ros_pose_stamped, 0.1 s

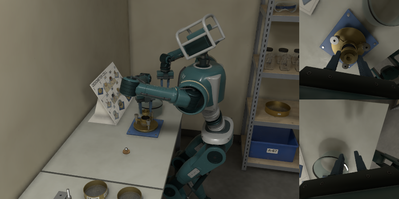R 311 -268 131, 0 1 -100, -92 -39 0, 30. L 340 66 118, -1 0 -100, -82 -57 1, 49. Base. Camera -175 1576 989, 28 -85 -45, -95 -30 -1
right_pose: {position: {x: 0.3114, y: -0.2682, z: 0.1308}, orientation: {x: -0.834, y: 0.551, z: 0.001, w: 0.003}}
right_gripper: {position: 0.0298}
left_pose: {position: {x: 0.3403, y: 0.0662, z: 0.1178}, orientation: {x: 0.887, y: -0.462, z: -0.004, w: 0.003}}
left_gripper: {position: 0.0487}
base: {forward: 0.0000, left: 0.0000, turn_left: 0.000}

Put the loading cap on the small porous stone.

right_pose: {position: {x: 0.3112, y: -0.2682, z: 0.1308}, orientation: {x: -0.834, y: 0.552, z: 0.001, w: 0.003}}
left_pose: {position: {x: 0.3402, y: 0.0662, z: 0.1148}, orientation: {x: 0.887, y: -0.462, z: -0.002, w: -0.001}}
left_gripper: {position: 0.0387}
base: {forward: 0.0001, left: 0.0000, turn_left: 0.000}
